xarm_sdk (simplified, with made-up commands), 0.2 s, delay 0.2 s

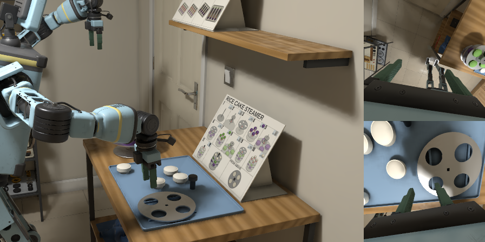R 383 -529 75, 9 0 -100, -2 -100 -1, 52. L 481 310 403, 0 0 -100, 0 -100 0, 110. Base. Camera -163 -1718 725, 46 83 -32, 88 -48 2
right.set_servo_cartesian([383.2, -529.2, 75.0, -179.7, -5.0, -1.1])
right.set_gripper_position(402)
left.set_servo_cartesian([481.1, 309.6, 403.2, 179.9, -0.1, 0.0])
left.set_gripper_position(850)
base.move(0.0, 0.0, 0.0)

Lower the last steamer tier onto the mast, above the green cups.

right.set_servo_cartesian([366.9, -602.1, 51.3, -180.0, -0.4, -3.7])
left.set_servo_cartesian([480.9, 309.5, 403.4, 179.9, -0.1, 0.0])
base.move(0.0, -0.1, 0.0)
